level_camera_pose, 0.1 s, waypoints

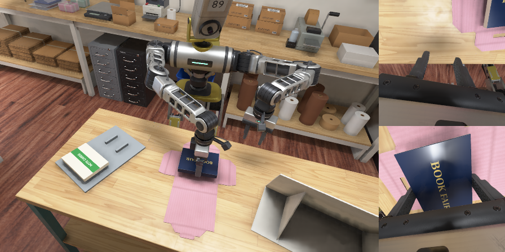R 92 706 561, 0 100 0, -16 0 -99, 107. L 290 617 616, 0 100 0, -87 0 49, 50. Base. Camera 750, 5 68 73, 100 -7 0
R523676390500600500484500401107 L572654404500600500413500549050 B500500500

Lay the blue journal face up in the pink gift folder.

R523682390500600500484500401097
